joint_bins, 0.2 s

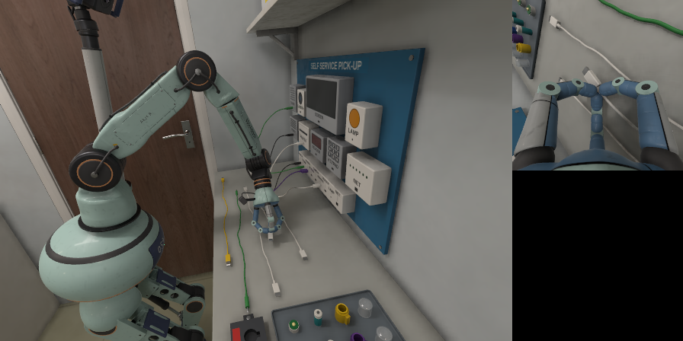R joints -10 41 110 121 -49 153, 427 -76 30, -2 -63 -77, 2 77 -63, 4, tips 0 -10 131, 11 5 132, -8 3 132. Torso joints 255. Base. Camera 319 -678 539, 12 90 -42, 98 -17 -9

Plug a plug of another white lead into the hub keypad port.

127 122 135 114 133 131 0 128 129 127 126 128 127 130 127 128 128 128 128 128
